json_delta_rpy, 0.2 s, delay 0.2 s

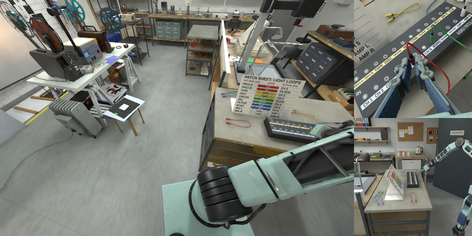R 254 -738 1001, 46 -61 -65, -78 -62 3, 10. Base. Camera -4 122 1587, 64 -10 -76, -16 -99 0

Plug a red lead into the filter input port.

{"arm": {"position": {"x": 9.4, "y": -3.6, "z": -12.2}, "rotation": {"roll": 0.3, "pitch": 0.1, "yaw": 4.6}, "grip": 0.00}}
